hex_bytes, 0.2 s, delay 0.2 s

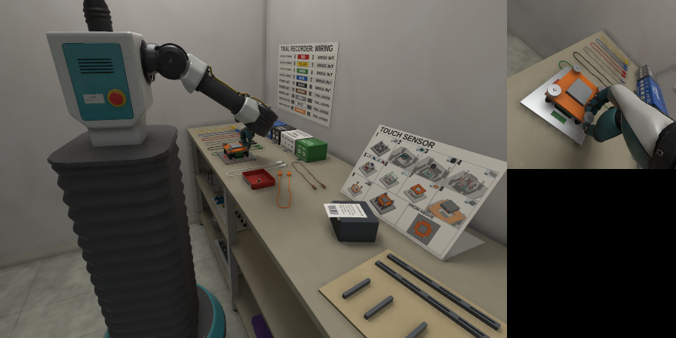R -39 457 1321, 0 100 0, -47 0 88, 19, tips 13 29 124, 24 62 125, 7 63 125, -10 40 61, -21 40 55. Base. Camera 534, 0 41 91, 100 1 0

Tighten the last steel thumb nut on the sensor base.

7FA801803800802C23F728077F180580080080080080080080180B7F07FD80B7F3800800800
